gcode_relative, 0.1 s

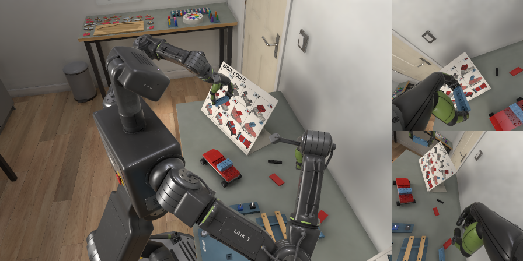R 442 -271 325, -1 0 -100, 77 64 0, 0, tips 17 37 106, 18 57 108, 6 43 74, -10 40 66, -22 39 60. L 435 151 330, -1 -1 -100, -100 -5 1, 57, tips 16 -9 125, 23 -81 125, 6 -81 125, -10 -43 56, -22 -41 51. Base. Camera -133 -657 1061, 35 65 -68, 85 -52 -5

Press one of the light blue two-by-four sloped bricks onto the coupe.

T1 G91 G1 X0.0 Y0.0 Z0.0 A0.0 B0.0 C0.0 S0.2
T2 G91 G1 X-4.1 Y-7.1 Z-12.4 A0.0 B0.0 C0.0 S42.0
